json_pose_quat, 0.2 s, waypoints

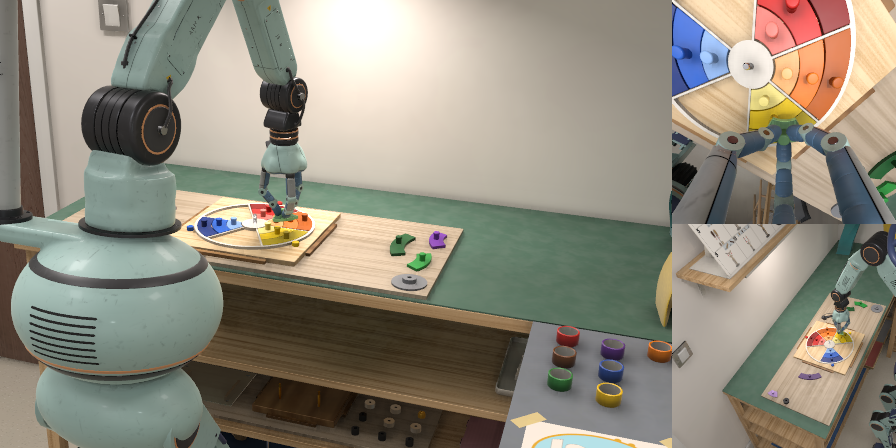R 393 -96 81, 0 0 -100, 18 -98 0, 7, tips 0 -12 146, 10 6 146, -10 5 146. Base. Camera -1238 -747 734, 89 29 -36, 32 -95 2
{"arm": {"position": [0.393, -0.096, 0.081], "rotation": [0.001, 0.996, 0.090, 0.001], "gripper": 0.007, "thumb": [0.000, -0.012, 0.146], "index": [0.010, 0.006, 0.146], "middle": [-0.010, 0.005, 0.146]}, "base": [0.000, 0.000, 0.000]}

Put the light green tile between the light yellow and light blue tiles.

{"arm": {"position": [0.385, -0.063, 0.081], "rotation": [0.001, 0.998, -0.063, 0.001], "gripper": 0.000, "thumb": [0.000, 0.000, 0.140], "index": [-0.003, -0.004, 0.138], "middle": [0.002, -0.001, 0.138]}}
